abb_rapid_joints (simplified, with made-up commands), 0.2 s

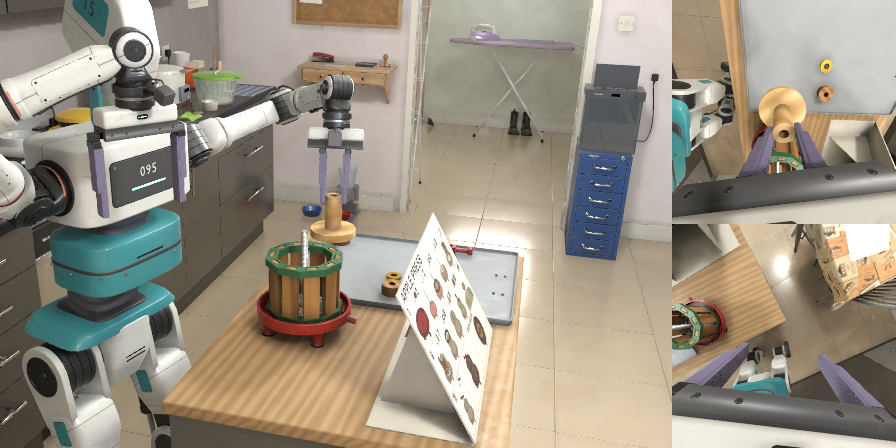R joints 144 45 -102 96 -49 112 -105, 361 -230 1260, 0 0 -100, -34 -94 0, 128. L joints 128 75 -105 107 -66 95 -28, 409 335 1115, 11 -23 -97, 89 45 0, 38. Torso joints 386. Base. Camera 1248 -1099 1679, -47 81 -35, 86 51 2
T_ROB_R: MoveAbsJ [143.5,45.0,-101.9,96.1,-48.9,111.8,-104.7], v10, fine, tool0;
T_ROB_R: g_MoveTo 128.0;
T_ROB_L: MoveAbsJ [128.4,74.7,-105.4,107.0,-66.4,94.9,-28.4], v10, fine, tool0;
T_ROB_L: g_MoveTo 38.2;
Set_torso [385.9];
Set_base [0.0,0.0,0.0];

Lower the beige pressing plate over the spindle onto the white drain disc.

T_ROB_R: MoveAbsJ [143.5,45.1,-101.9,96.1,-48.9,111.8,-104.8], v10, fine, tool0;
T_ROB_L: MoveAbsJ [131.0,66.1,-101.9,101.9,-61.2,98.3,-24.8], v400, fine, tool0;
T_ROB_L: g_MoveTo 28.2;
